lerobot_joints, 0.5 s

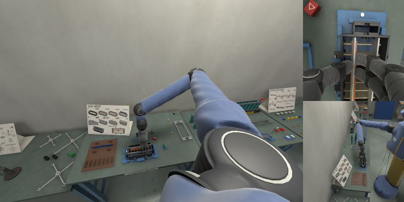R joints 86 57 -117 125 -66 -15 7, 513 -315 79, -6 3 -100, -84 54 7, 0, tips 0 -11 176, 15 11 179, -15 12 179. Torso joints 901. Base. Camera 122 -65 876, 61 -52 -60, -65 -76 0
{"j1.pos": 86.1, "j2.pos": 57.2, "j3.pos": -116.7, "j4.pos": 125.0, "j5.pos": -65.9, "j6.pos": -14.9, "j7.pos": 6.9, "grip.pos": 0, "thumb_x.pos": 0.0, "thumb_y.pos": -11.1, "thumb_z.pos": 175.9, "index_x.pos": 15.2, "index_y.pos": 11.1, "index_z.pos": 178.9, "middle_x.pos": -15.2, "middle_y.pos": 11.9, "middle_z.pos": 178.5, "t1.pos": 901.3, "forward.pos": 0.0, "left.pos": 0.0, "turn_left.pos": 0.0}

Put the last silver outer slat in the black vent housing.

{"j1.pos": 86.1, "j2.pos": 57.2, "j3.pos": -116.7, "j4.pos": 125.0, "j5.pos": -65.9, "j6.pos": -14.9, "j7.pos": 6.8, "grip.pos": 10, "thumb_x.pos": 0.0, "thumb_y.pos": -20.5, "thumb_z.pos": 176.3, "index_x.pos": 15.2, "index_y.pos": 16.5, "index_z.pos": 178.5, "middle_x.pos": -15.2, "middle_y.pos": 16.5, "middle_z.pos": 178.4, "t1.pos": 901.2, "forward.pos": 0.0, "left.pos": 0.0, "turn_left.pos": 0.0}
